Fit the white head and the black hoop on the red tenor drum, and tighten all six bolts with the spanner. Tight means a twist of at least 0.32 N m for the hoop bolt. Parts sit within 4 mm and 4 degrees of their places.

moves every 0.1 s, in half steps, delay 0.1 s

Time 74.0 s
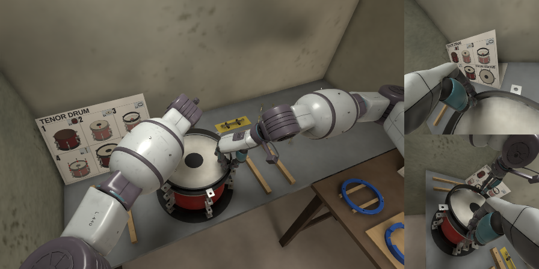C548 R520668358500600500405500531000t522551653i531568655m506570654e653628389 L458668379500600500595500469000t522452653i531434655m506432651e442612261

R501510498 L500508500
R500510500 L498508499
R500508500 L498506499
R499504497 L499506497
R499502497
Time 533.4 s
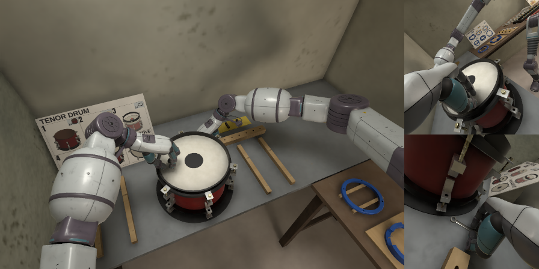C548 R501722422500600500409500459000t524543633i528571635m509554593e622638391 L465671360516599505405517474007t521455653i530429655m506428654e438631245

Rt500504500i500496501
Rt500500499i500499500
Rt500503498i500498498m500500497
Rm500499496 Lt502505501
Rt501505498i501497498
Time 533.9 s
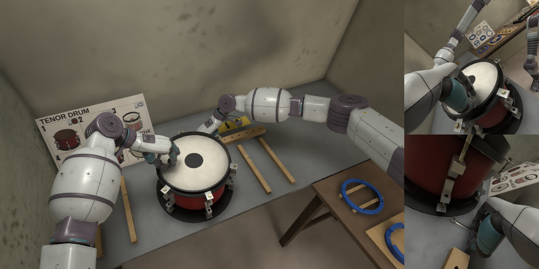C548 R501722422500600500409500459000t524544633i527568635m509554592e622638391 L465671360516599505405517474006t521455653i530429655m506428654e438631245

Rm500500496
Rm500500496
hold
Ri500496499m500500496
hold
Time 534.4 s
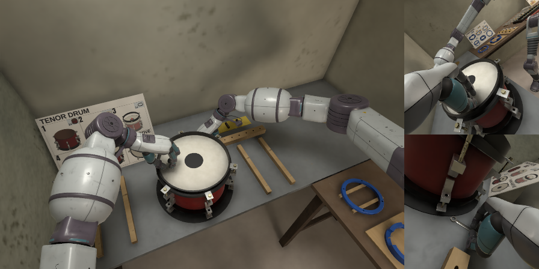C548 R501722422500600500409500459000t525545633i528569635m509554586e622638391 L465671360516599505405517474006t521455653i530429655m506428654e438631245

hold
R499494502t500504498m500501497 Lt502504502
R499488502
R499482502
R500480500
